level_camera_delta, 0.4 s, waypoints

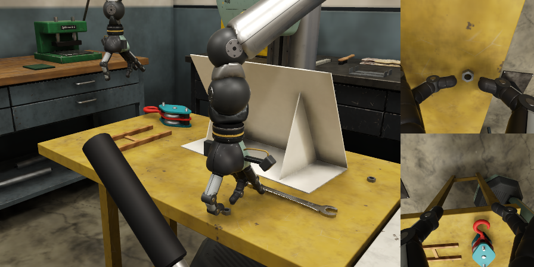R -308 261 1459, 0 100 0, 68 0 73, 72, tips 0 -46 145, 23 103 129, 0 44 147, -23 102 129. L 55 390 693, 1 100 0, -62 0 -78, 28, tips 0 24 129, 23 -98 133, 0 -22 131, -23 -101 131. Base. Camera 1263, 0 32 95, 100 0 0

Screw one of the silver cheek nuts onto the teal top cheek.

R500500500500500500500t500500500i500500500r500500500 L501512500500500500501t500500500i500496496m500499500r500498498
